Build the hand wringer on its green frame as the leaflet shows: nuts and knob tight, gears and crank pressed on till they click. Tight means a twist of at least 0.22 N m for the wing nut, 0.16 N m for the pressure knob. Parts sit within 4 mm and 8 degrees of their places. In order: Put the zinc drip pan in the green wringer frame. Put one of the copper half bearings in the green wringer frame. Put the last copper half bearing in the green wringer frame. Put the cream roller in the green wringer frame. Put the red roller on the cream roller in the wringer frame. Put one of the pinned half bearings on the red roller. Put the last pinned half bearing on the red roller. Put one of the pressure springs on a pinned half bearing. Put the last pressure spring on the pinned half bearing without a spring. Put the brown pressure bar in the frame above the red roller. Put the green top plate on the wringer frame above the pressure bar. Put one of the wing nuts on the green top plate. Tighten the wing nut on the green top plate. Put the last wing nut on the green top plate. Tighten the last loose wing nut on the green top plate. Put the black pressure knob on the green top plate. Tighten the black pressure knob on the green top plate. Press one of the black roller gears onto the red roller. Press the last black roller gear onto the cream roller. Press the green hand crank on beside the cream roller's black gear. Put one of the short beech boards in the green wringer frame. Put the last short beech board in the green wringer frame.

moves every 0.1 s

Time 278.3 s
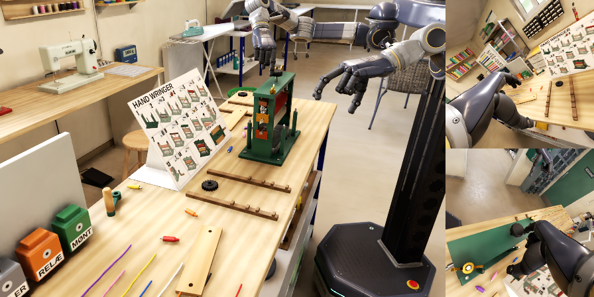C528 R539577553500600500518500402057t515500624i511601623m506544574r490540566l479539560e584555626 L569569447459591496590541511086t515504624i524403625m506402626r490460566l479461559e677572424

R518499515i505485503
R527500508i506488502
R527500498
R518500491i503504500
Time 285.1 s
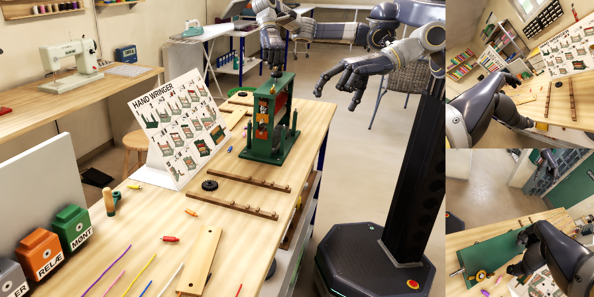C528 R546577553500600500521500402037t515500624i518561624m506544574r490540566l479539560e585556628 L569568449458591495590542510086t515504624i524403625m506402626r490460566l479461559e676572424

Ri492532501
Ri493537500
Ri493542497
Ri494546495
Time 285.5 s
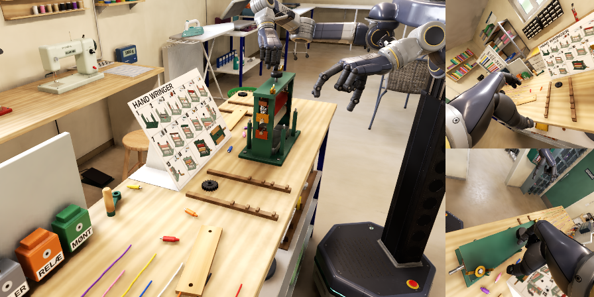C528 R544577554500600499519499402040t515500624i515566625m507544574r490540566l479539560e585556628 L569568449458591495590542510086t515504624i524403625m506402626r490460566l479461559e676572424

Ri494550492
Ri495553489
Ri496553488
R504503482t500508500i499502500
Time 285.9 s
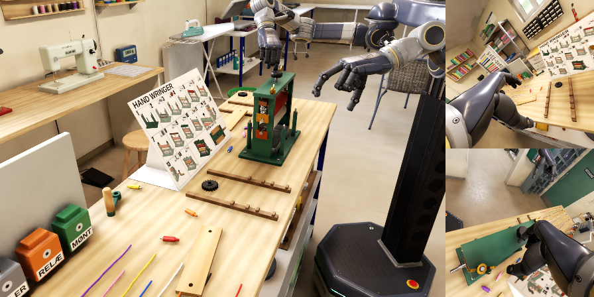C528 R544577555500600499519499402042t515500624i514571627m507544574r490540566l479539560e585556629 L569568449458591495590542510086t515504624i524403625m506402626r490460566l479461559e676572424

R506502475500497500500t500512500i501496499
R507502470t500512500i501495499
R507501474501497500500t500512500
R507500479501497501500t500512500
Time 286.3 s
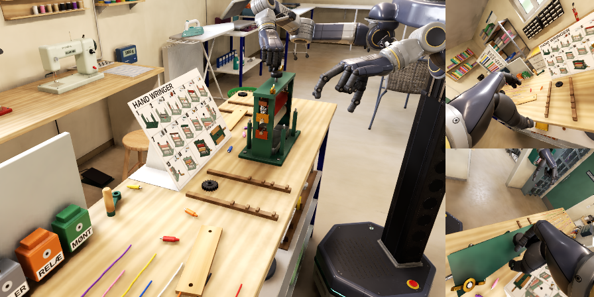C528 R545577547500600499522499402014t515514625i519541617m507544574r490540566l479539560e583556624 L569569448458591496590542511086t515504624i524403625m506402626r490460566l479461559e677572424

R506502484t500512500
R504503487500499500500t500506500i496524510
Rt500508498i496520509m500500499r500500499l500500499
R503502489t500506500i495532512m500500501r499500500l501500500
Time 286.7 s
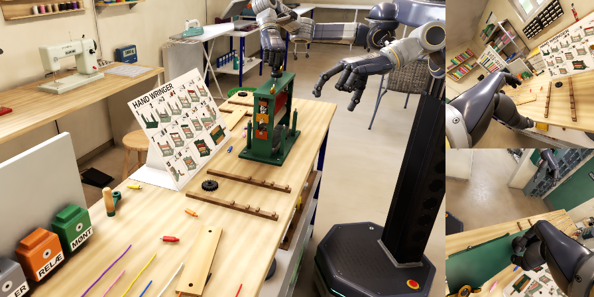C528 R546577545500600500523500403000t515525624i520537614m507544574r490540566l479539559e583555622 L569568449458591495590542510086t515504624i524403625m506402626r490460566l479461559e676572424

Ri494539512
Ri493545513m500500501r500500501l500500501
Ri492551512
Ri492556511
